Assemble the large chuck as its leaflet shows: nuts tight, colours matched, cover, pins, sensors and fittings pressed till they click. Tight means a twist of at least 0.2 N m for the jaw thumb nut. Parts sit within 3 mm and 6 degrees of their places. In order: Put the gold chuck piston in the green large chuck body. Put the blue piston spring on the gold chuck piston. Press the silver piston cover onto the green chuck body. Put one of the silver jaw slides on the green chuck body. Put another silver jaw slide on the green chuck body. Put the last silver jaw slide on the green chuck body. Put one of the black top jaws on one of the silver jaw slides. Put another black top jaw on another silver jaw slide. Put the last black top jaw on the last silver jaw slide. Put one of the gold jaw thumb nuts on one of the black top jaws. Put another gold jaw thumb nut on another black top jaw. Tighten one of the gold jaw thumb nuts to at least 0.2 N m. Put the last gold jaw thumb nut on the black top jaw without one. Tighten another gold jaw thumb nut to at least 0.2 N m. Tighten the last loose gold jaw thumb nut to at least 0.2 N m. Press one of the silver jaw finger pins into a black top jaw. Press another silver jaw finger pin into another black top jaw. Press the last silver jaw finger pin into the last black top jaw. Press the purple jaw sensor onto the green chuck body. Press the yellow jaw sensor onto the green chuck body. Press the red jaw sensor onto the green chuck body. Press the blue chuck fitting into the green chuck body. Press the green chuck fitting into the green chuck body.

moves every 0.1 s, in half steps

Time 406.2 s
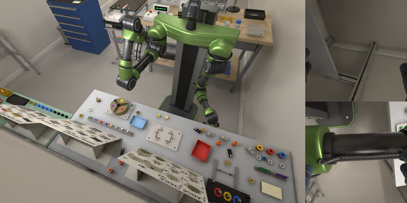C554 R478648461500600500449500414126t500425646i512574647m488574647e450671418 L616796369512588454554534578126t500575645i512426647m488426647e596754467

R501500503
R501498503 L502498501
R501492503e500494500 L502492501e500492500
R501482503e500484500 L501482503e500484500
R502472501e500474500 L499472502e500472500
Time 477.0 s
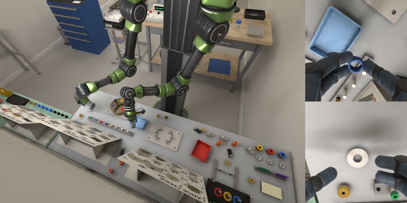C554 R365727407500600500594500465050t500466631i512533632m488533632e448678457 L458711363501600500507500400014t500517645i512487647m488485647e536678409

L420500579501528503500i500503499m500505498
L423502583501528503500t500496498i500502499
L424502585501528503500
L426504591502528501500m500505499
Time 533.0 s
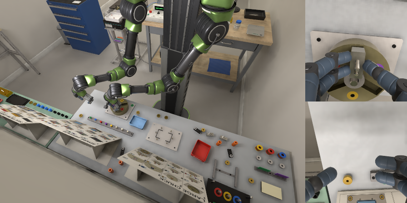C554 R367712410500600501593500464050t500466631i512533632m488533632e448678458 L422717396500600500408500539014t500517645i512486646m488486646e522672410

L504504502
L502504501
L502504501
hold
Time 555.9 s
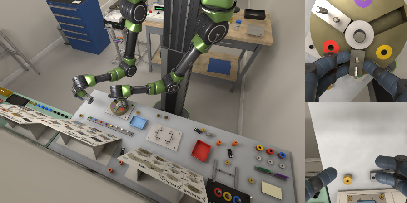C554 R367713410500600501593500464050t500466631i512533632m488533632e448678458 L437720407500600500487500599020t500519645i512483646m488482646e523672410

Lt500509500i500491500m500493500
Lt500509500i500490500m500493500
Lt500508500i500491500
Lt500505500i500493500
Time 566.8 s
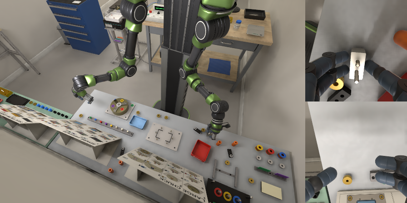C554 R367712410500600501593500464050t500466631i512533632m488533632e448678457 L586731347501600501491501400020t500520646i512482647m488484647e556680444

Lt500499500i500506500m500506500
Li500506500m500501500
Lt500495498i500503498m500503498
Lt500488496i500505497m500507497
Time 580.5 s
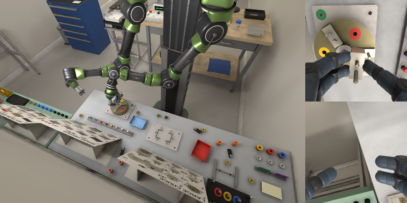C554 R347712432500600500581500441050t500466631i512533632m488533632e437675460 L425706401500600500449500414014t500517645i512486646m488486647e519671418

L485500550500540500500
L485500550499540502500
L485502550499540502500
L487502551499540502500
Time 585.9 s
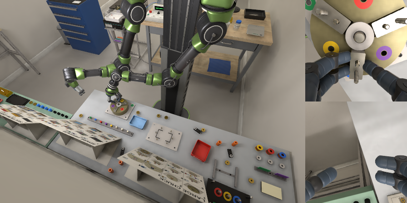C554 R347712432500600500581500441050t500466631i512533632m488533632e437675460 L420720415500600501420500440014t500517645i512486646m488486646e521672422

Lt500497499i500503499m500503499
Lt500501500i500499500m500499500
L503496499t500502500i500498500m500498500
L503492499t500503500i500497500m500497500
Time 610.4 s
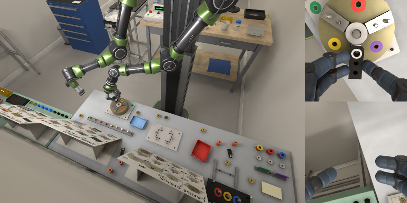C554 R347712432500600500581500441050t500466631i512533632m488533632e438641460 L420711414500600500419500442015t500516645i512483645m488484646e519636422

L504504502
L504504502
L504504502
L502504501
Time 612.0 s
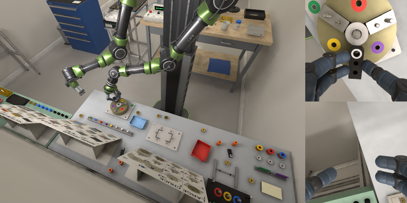C554 R347712432500600500581500441050t500466631i512533632m488533632e438641460 L420713414500600500419500442015t500516645i512483645m488484646e519635422

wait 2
L504496500
L504498500
L504500500
L504504500
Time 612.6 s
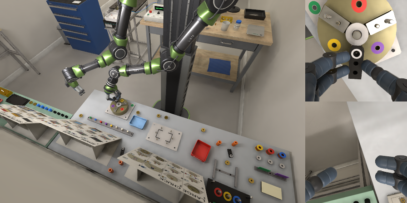C554 R347712432500600500581500441050t500466631i512533632m488533632e438641460 L420713414500600500419500442015t500516645i512483645m488484646e519636422

hold
L502504501
L502504501
L504504502
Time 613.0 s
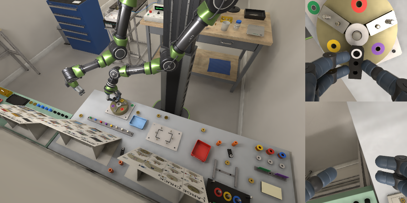C554 R347712432500600500581500441050t500466631i512533632m488533632e438641460 L420714414500600500419500442015t500516645i512483645m488484646e519635422

L504504502
L504504502
L504504502
L502504501
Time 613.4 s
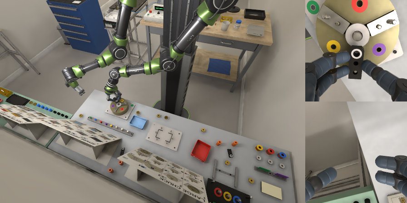C554 R347712432500600500581500441050t500466631i512533632m488533632e438641460 L421715414500600500419500442015t500516645i512483645m488484646e518635422

L502504501
L502504501
L502504501
L502504501
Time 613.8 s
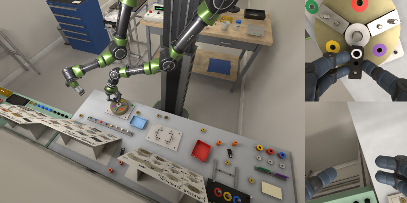C554 R347712432500600500581500441050t500466631i512533632m488533632e438641460 L420716414500600500419500442015t500516645i512483645m488484646e518635422

L503504499
L504504500
L504504500
L504504502
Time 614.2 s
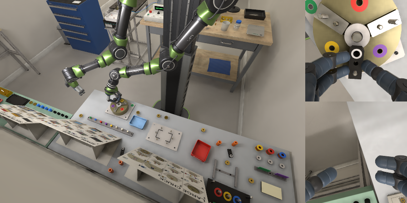C554 R347712432500600500581500441050t500466631i512533632m488533632e438641460 L421717414500600500419500442015t500516645i512483645m488484646e518635422

L502504501
L502504501
L503504499
L504504500
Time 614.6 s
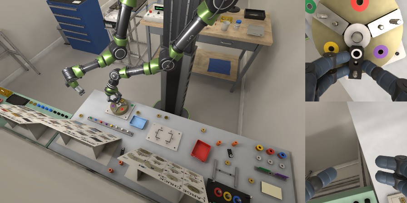C554 R347712432500600500581500441050t500466631i512533632m488533632e438641460 L420718414500600500419500442015t500516645i512483645m488484646e517635422

L504504500
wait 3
L504500502t500495498i500503499m500505498
Lt500499500i500501500m500501500
Lt500501500i500499500m500499500
L504498500t500503500i500497500m500497500
L504494500t500504500i500496500m500496500
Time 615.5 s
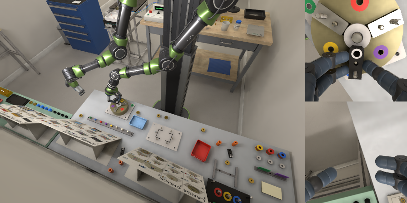C554 R347712432500600500581500441050t500466631i512533632m488533632e438641460 L420718414500600500419500442019t500518645i512482645m488482646e517635422

L503488499t500504500i500496500m500496500
L502478501t500504500m500496500
L502472501500502500500t500504501i500498501
L504468502i500498501m500498501
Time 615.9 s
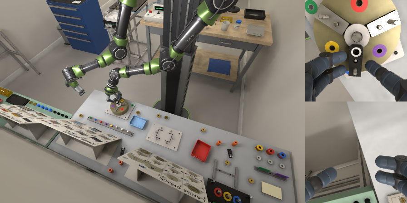C554 R347712432500600500581500441050t500466631i512533632m488533632e438641460 L421716414500600500419500442028t500523645i512478646m488478646e518635422

L504466502m500498501
L502466501t500501500
L502468501
L502476501
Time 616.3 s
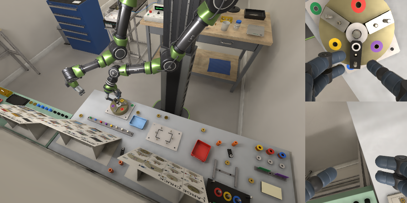C554 R347712432500600500581500441050t500466631i512533632m488533632e438641460 L420710414500600500418500442031t500525646i512477646m488476647e520636421

hold
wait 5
L504498500
hold
hold
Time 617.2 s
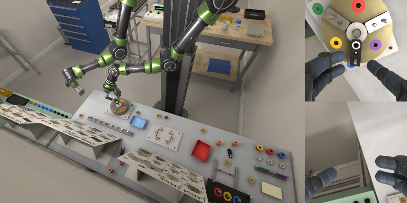C554 R347712432500600500581500441050t500466631i512533632m488533632e438641460 L421709414500600500418500442031t500525646i512477646m488476647e520636421

L503498499
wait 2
L519496465500490500500
L537494427500480500500
L554494395500472500500
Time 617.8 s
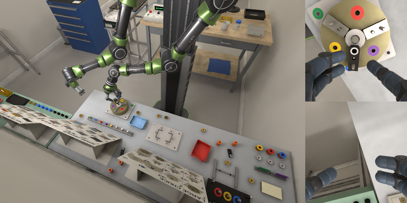C554 R347712433500600500581500441050t500466631i512533632m488533632e438641460 L423708409500600500421500439031t500525646i512477646m488476647e522637420

L564492384500468500500
L573492384500466500500
L578492389500466500500
L580492392498466499500
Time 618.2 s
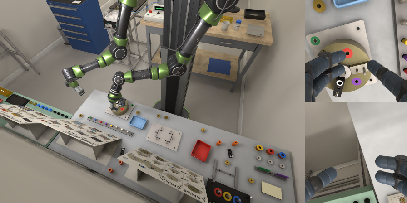C554 R347712432500600500581500442050t500466631i512533632m488533632e438641460 L433707390500600501434501425031t500525646i512477646m488476647e531641415

L582492397498466499500
L585492401498466499500
L588494404498466499500
L593494407498466499500
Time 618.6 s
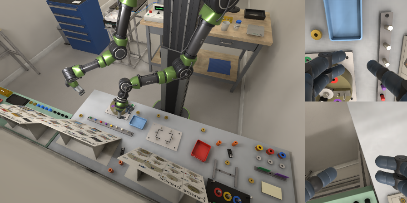C554 R347712433500600500581500441050t500466631i512533632m488533632e438641460 L447706373500600501450500414031t500525646i512477646m488476647e539644412

L597494409500464500500
L600496410500462500500
L603496414500462500500
L603496418498462499500
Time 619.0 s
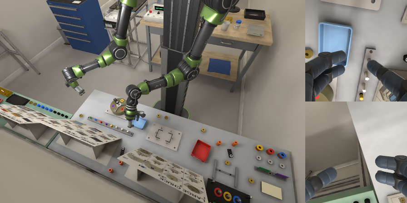C554 R347712432500600500581500441050t500466631i512533632m488533632e438641460 L463705358500600501469501405031t500525646i512477646m488476647e547646411

L605498424498462499500
L608498427498460499500
L612498427498460499500
L618498430498458499500
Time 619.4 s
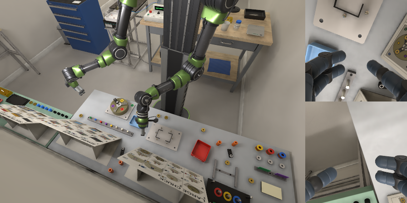C554 R347712432500600500581500441050t500466631i512533632m488533632e438641460 L480705345499600500491500400031t500525646i512477646m488476647e554647412

L620500433499458497500
L618502439501458498500
L619504441501458498500
L620504444498456499500
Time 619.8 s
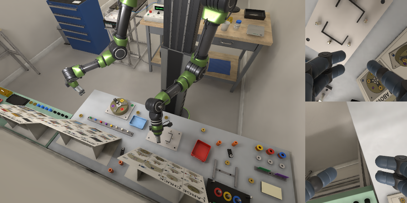C554 R347712432500600500581500441050t500466631i512533632m488533632e438640460 L500706335500600501515501401031t500525646i512477646m488476647e558647413

L625504447498456499500
L628506450498454499500
L629508453498454499500
L629510457499454497500
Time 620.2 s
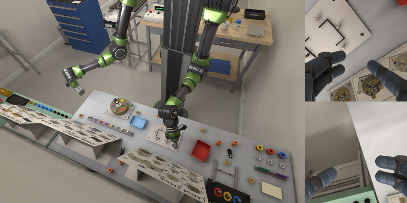C554 R347712432500600500581500441050t500466631i512533632m488533632e438640460 L520707326499600500540501408031t500525646i512477646m488476647e561648414

L630512460501454498500
L628514464501454498500
L629516466498454499500
L630516469498454499500
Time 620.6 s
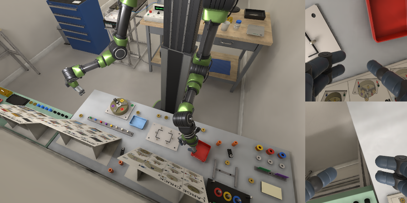C554 R347712432500600500581500441050t500466631i512533632m488533632e438640460 L541709319499600501563501422031t500525646i512477646m488476647e563648413

L633516473498454499500
L631518476499454497500
L628518482499456497500
L627518485501456498500
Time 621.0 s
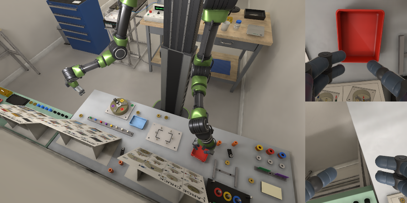C554 R347712432500600500581500441050t500466631i512533632m488533632e438640460 L563712315499600500581501441031t500525646i512477646m488476647e564647410

L629520490501458498500
L629520495501458498500
L629520499499458497500
L629520504498458499500
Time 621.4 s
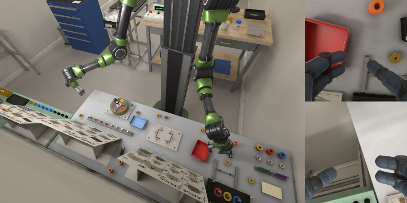C554 R347712432500600500581500441050t500466631i512533632m488533632e438640460 L584716314499600501593501463031t500525646i512477646m488476647e566647405

L629520508498458499500
L627520516501460498500
L618518518501462498500
L583512515501474498500
